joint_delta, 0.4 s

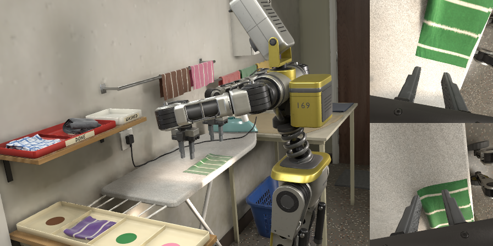R joints 80 42 -91 103 81 -84 -29, 435 -167 961, 0 0 -100, -100 -1 0, 36. L joints 81 30 -92 99 81 -85 -20, 434 90 960, 0 0 -100, -100 0 0, 36. Torso joints 488. Base. Camera -519 1482 1513, 55 -80 -24, -84 -54 -10

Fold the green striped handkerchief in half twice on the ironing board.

R500492503486511500436501 L492502503523486505584501 B500500500
